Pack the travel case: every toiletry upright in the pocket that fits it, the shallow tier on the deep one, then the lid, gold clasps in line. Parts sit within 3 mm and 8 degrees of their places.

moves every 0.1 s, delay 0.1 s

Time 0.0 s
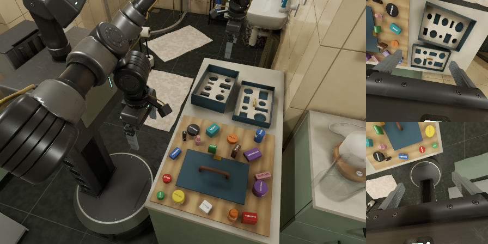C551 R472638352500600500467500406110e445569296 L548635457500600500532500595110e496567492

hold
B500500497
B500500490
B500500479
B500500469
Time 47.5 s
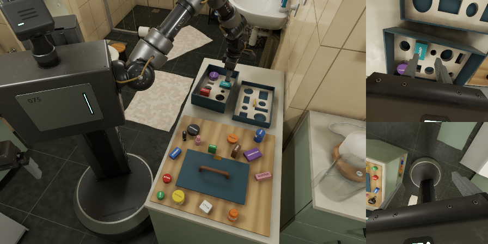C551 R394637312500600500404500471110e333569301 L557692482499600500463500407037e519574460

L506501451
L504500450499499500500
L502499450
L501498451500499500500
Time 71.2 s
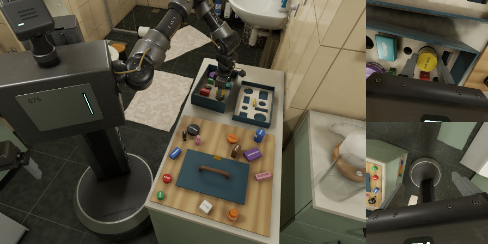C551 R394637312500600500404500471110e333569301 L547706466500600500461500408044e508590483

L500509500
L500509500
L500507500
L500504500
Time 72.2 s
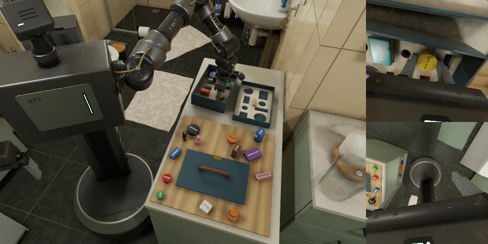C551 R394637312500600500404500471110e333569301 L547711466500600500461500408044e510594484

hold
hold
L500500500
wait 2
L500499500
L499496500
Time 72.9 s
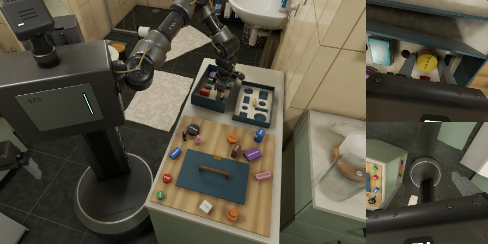C551 R394637312500600500404500471110e333569301 L547711466500600500461500408050e510594484

L499490500
L500484500
L500480500
L501478499
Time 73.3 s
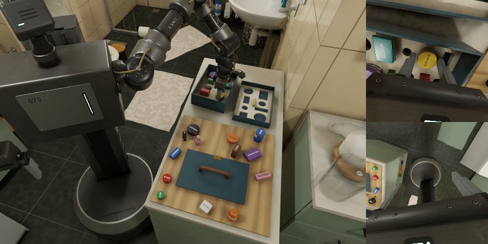C551 R394637312500600500404500471110e333569301 L547707466500600500461500408050e508591483

L501478499
L501478500
L500480500
L500483501
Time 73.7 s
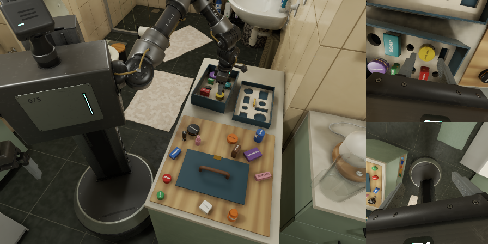C551 R394637312500600500404500471110e333569301 L548699466500600500461500408050e505584481

L501489499
L504494496500499500500
L509498490500497500500e508503497
L515500483500495500496e515505494
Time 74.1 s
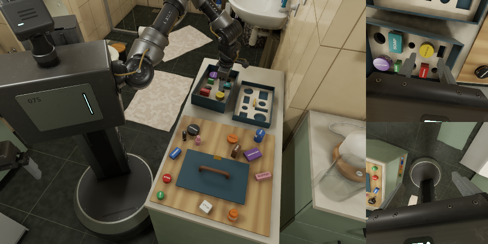C551 R394637312500600500404500471110e333569301 L548693466500600500462500408050e503581480

L521500474500494500500e522506489
L524499466500493500500
L525499459500492500507
L524499454500492500500
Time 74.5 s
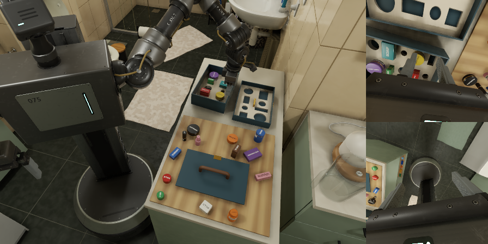C551 R394637312500600500404500471110e333569301 L556693456500600500470500405046e511583476

L522500453500493500500
L520500453500493500500
L517500452500493500500
L515500450500493500500
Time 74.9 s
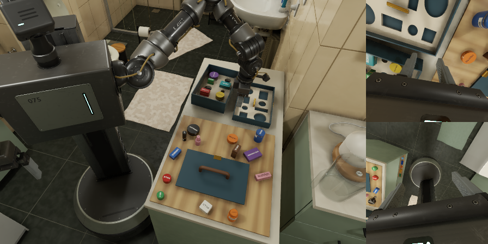C551 R394637312500600500404500471110e333569301 L566692436500600501480500402046e524586466

L514501447500492500500e527517475
L512501446500492500500e527520474
L510500446500493499500
L508499448500493499500
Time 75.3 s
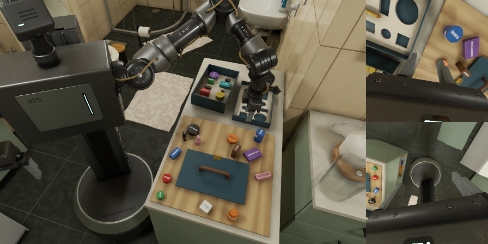C551 R394637312500600500404500471110e333569301 L572693415499600501491501400046e536592455

L504500448499493500500
L500500448499493500500e521519469
L498500450500493500500e517510464
L498500451500493500500e513504461
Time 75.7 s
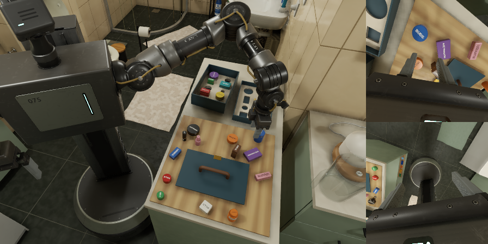C551 R394637312500600500404500471110e333569301 L574692396500600500500500400046e545600442

L495500451500493500500e511506461
L494498451499493499500e509503461
L491498452499493500500
L488498451499493500500
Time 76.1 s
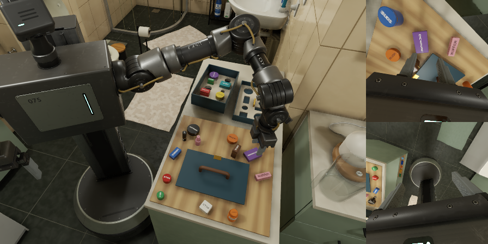C551 R394637312500600500404500471110e333569301 L572692373500600501512501401046e550602426

L483498450500493500500
L480498451499493500500
L477499449499493500500
L477499450499493500500
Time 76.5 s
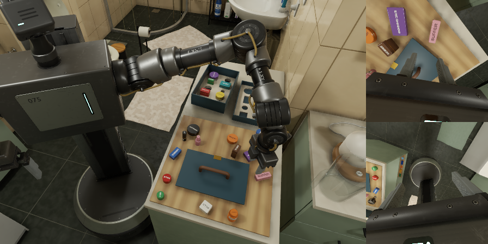C551 R394637312500600500404500471110e333569301 L566692353500600501523501403046e550597407

L476500450499493500500
L475501453499493500500
L473501457499493500500
L473501463499493500500
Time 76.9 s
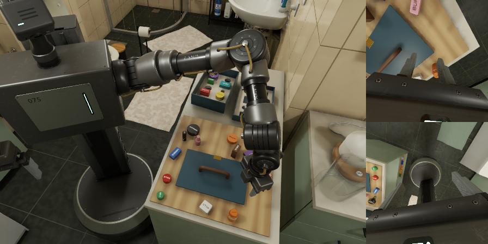C551 R394637312500600500404500471110e333569301 L556692332500600501533501406046e545594387

L475501469499493500500
L480502476500494500500
L487505484500496500500
L493510490
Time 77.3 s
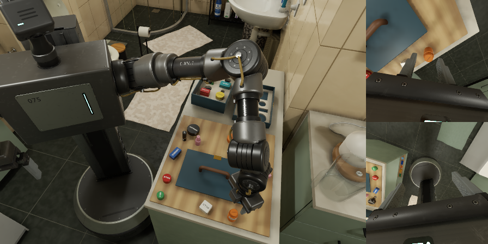C551 R394637312500600500404500471110e333569301 L546693319500600500542500409046e540593374

L497515496499499500500
L499519500
L500522501
L501523500
